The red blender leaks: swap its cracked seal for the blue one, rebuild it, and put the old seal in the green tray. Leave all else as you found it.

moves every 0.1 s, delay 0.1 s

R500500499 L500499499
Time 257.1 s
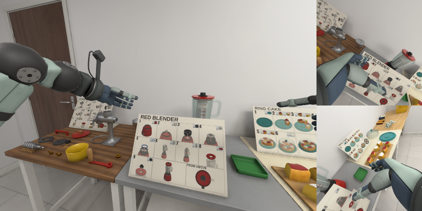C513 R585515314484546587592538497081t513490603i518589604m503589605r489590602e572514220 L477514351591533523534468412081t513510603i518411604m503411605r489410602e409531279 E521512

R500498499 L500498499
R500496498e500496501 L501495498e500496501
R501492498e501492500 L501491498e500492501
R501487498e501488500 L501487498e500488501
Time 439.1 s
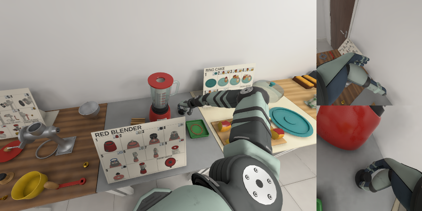C549 R544666387500600500433500574027t512519605i520557605m505559605r492534555e583569324 L390499297542533584589468468081t513510603i518411604m503411605r489410602e399517199 E472549

Rt501510498i499496499m500496499
Rt501510498i499495499m500495499r500500498
Rt501510498m500494498r500500498
Rr500500498
Rt501511497r500500498
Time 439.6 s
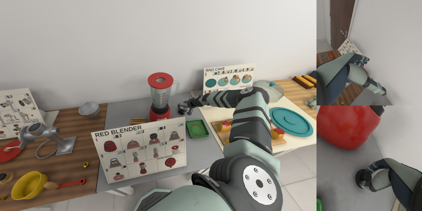C549 R544666387500600500433500574025t513521604i520557605m506558605r492534551e583569324 L390499297542533584589468468081t513510603i518411604m503411605r489410602e399517199 E472549

Rr500500498
R500498499t501512497i500494498r500500498
R500491499r500501498
R501483499r500501498
R500477499t501513497
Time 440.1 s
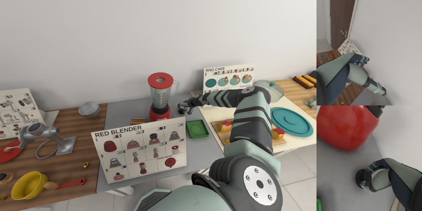C549 R544663387500600500433500575024t513521604i521557605m506558605r492534548e585567322 L390499297542533584589468468081t513510603i518411604m503411605r489410602e399517199 E472549

R500477499m499494498r500501499
R500484499
Rm500493498r500501499
Rt501514497
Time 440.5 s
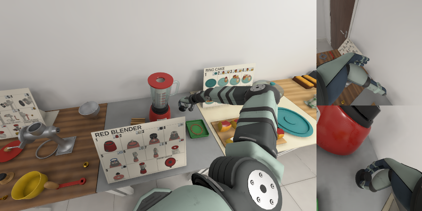C549 R544657387500600500433500574024t513521604i521557605m505558605r492536547e587564321 L390499297542533585589468468081t513510603i518411604m503411605r489410602e399517199 E472549

Ri499494499
hold
hold
R507487500
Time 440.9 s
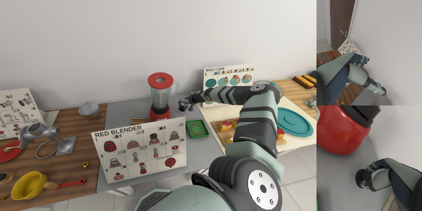C549 R544657387500600500433500574024t513521605i521557605m506558605r492536547e587564321 L390499297542533584589468468081t513510603i518411604m503411605r489410602e399517199 E472549

R514474501501501500500
R520462502
R522455502
R521450502499501499500
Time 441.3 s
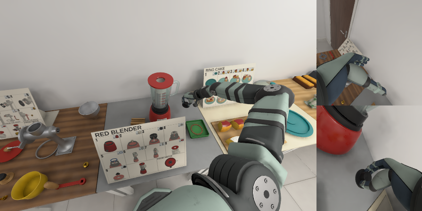C549 R551643389500600501434499575024t513521605i521557605m506559605r492536547e594560315 L390499297542533584589468468081t513510603i518411604m503411605r489410602e399517199 E472549

R518448502e512494487
R514446501500501500500e509493489
R510446499500502500500e505489492
R505445498
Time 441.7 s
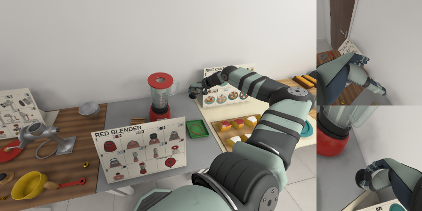C549 R557621390500600501435499576024t513521605i521557605m506559605r492536547e598557309 L390499297542533584589468468081t513510603i518411604m503411605r489410602e399517199 E472549

R499445497500502499500
R492446495
R486447493499502500500
R479450492499503500500
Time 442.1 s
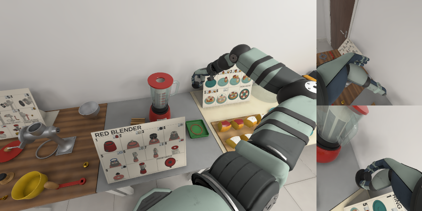C549 R555598388500600500437500578024t513521605i521557605m506559605r492536547e596549308 L390499297542533584589468468081t513510603i518411604m503411605r489410602e399517199 E472549

R473453491
R467458489500502500500
R462462488500502500500
R457469487500502500500
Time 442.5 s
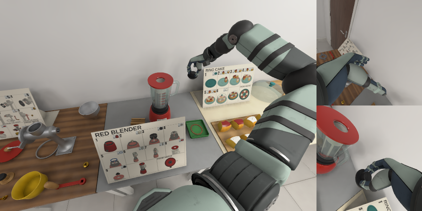C549 R541580385500600500440500580024t513521605i521557605m506559605r492536547e590537308 L390500297542533585589468468081t513510603i518411604m503411605r489410602e399517199 E472549

R454475487500502500500
R451482487500502500500
R449488487500502500500
R448495487500502501500
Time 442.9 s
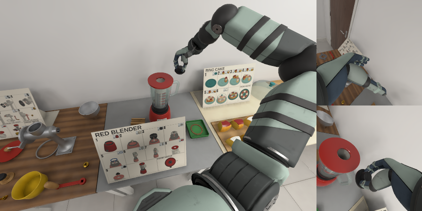C549 R523573380501600500442501582024t513521605i521557605m506559605r492536547e582529309 L390500297542533585589468469081t513510603i518411604m503411605r489410602e399517199 E472549

R450500487
R459504490e476495509
R471505492e482499508
R486503495
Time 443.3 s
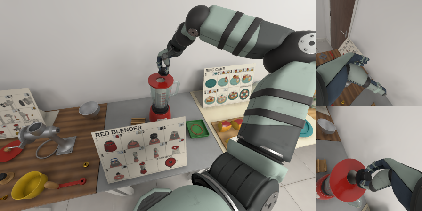C549 R503573376500600500444501583024t513521605i521557605m506559605r492536547e570524313 L390499297542533585589468468081t513510603i518411604m503411605r489410602e400517199 E472549

R497501498
hold
hold
hold
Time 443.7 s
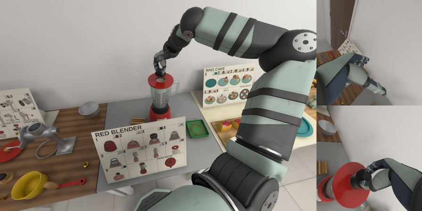C549 R502574375500600500444500583024t513521605i521557605m506559605r492536547e569524313 L390499297542533585589468468081t513510603i518411604m503411605r489410602e400517199 E472549

hold
R502508499500501500500
R503516499
R503517500
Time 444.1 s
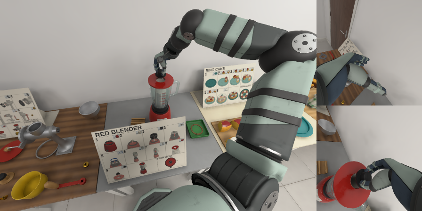C549 R502577375500600500444500583024t513521605i521557605m506559605r492536547e570525314 L390499297542533585589468468081t513510603i518411604m503411605r489410602e400517199 E472549

R502513500
R502511499
R501509498
R500506498
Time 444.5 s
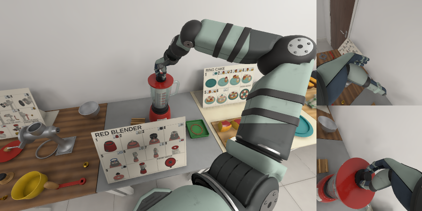C549 R502582376500600500444500583024t513521605i521557605m506558605r492536547e571527315 L390499297542533584589468468081t513510603i518411604m503411605r489410602e400517199 E472549

R501503499
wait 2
Rt500507498i499497499m500496499
Rt499500500i500501500m500500501
Rt500499500m500501500
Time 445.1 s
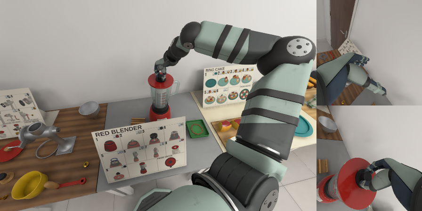C549 R502582376500600500444500583026t513519605i521558605m506559605r492536547e571527316 L390499297542533585589468468081t513510603i518411604m503411605r489410602e400517199 E472549

Ri500501500
Rt500499500i500501500m500502500
Ri500501500m500502500
Rt499495500i500505500m500506500
Rt499490500i500508500m500510500r500499504
Rt499485500i499511500m500512500
Rt499481499i499511500m500511500r500499504
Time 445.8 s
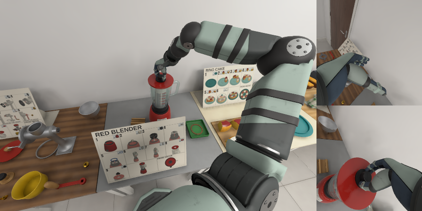C549 R502582376500600500444500583038t513515604i521565605m506567605r492535549e571528315 L390499297542533584589468468081t513510603i518411604m503411605r489410602e400517199 E472549

Rt499484499i499510500m500508500r500499505
Rt500494500i500507500m500504500
Rt500501500i500503500r500499503
Rr500500502
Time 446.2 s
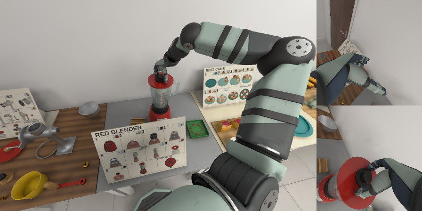C549 R503583376500600500444500583065t512499604i520576605m506576605r492534554e571528315 L390499297542533584589468468081t513510603i518411604m503411605r489410602e400517199 E472549

R500493499t500503500
R500483499
R502473495502500501500
R507468489504500503500
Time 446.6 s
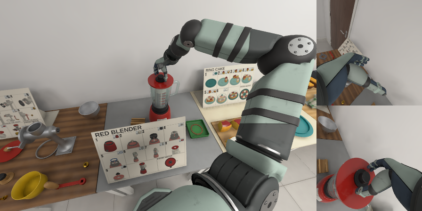C549 R502578375500600500444500583062t512502604i520576605m506576605r492534556e571525313 L390499297542533584589468468081t513510603i518411604m503411605r489410602e400517199 E472549

R513471480508500505500
R519478472512500508500e541515484
R523484468514500509500e548531488
R524486468514500510500e545540491
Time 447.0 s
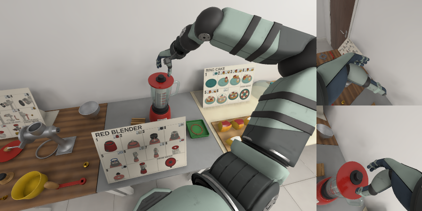C549 R507568369493599511445487582062t512502604i520576605m506576605r492534556e582527308 L390499297542533584589468468081t513510603i518411604m503411605r489410602e400517199 E472549

R523487468514500510500e538544492
R522487468515500510500e531545491
R519488471513500508500e524540492
R515490477510500506500e517530493
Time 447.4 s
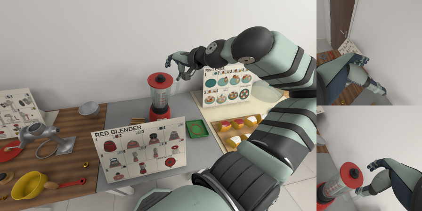C549 R517562354477591535450458575062t512502604i520576605m506576605r492534556e601550303 L389499297542533584589468468081t513510603i518411604m503411605r489410602e399517199 E472549

R510494485506500504500e509518495
Re504508498
hold
hold
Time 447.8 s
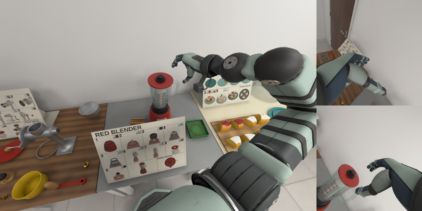C549 R520560350472586542452450572062t512502604i520576605m506576605r492534556e604555302 L389499297542533585589468468081t513510603i518411604m503411605r489410602e399517200 E472549

hold
hold
hold
hold
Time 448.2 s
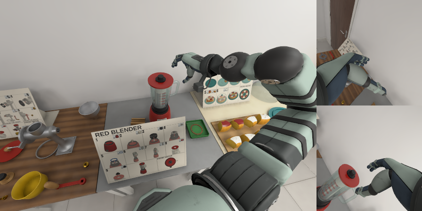C549 R520560350472587541452450572062t512502604i520576605m506576605r492534556e604555302 L390499297542533584589468468081t513510603i518411604m503411605r489410602e399517199 E472549

hold
hold
hold
hold
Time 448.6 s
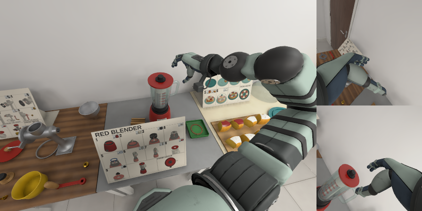C549 R520560350472587541452450572062t512502604i520576605m506576605r492534556e604555302 L389499297542533584589468468081t513510603i518411604m503411605r489410602e399517199 E472549

hold
hold
hold
hold
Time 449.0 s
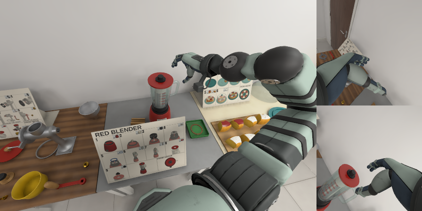C549 R520560350472587541452450572062t512502604i520576605m506576605r492534556e604555302 L390499297542533584589468468081t513510603i518411604m503411605r489410602e399517199 E472549

done
